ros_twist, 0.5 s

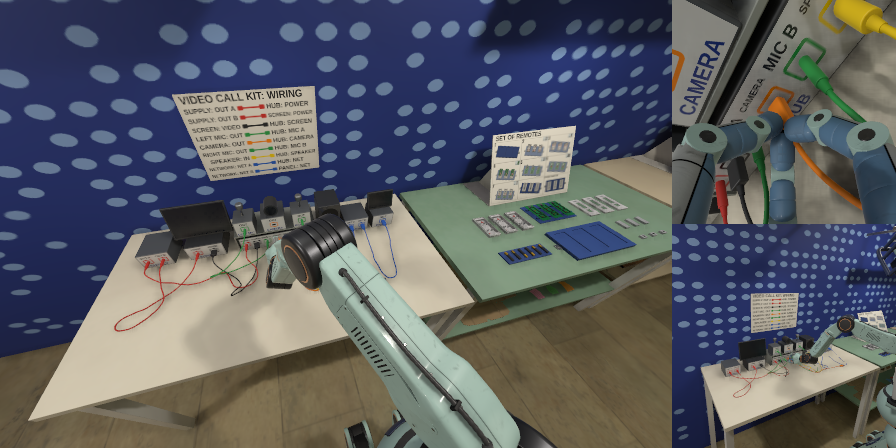R 687 274 41, 91 4 -41, -41 -4 -91, 2, tips 0 -10 147, 8 5 141, -8 3 142. Base. Head -14 44. Camera 48 190 731, 70 -17 -69, -24 -97 0

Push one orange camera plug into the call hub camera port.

twist: {linear: {x: -0.028, y: 0.001, z: -0.001}, angular: {x: 0.00, y: 0.00, z: 0.00}}
gripper: {position: 0.000}
thumb: {thumb_x: 0.000, thumb_y: 0.000, thumb_z: 0.000}
index: {index_x: 0.000, index_y: 0.000, index_z: 0.000}
middle: {middle_x: 0.000, middle_y: 0.000, middle_z: 0.000}
cmd_vel: {linear: {x: 0.001, y: 0.000}, angular: {z: -0.002}}
head: {pan: 0.00, tilt: 0.00}
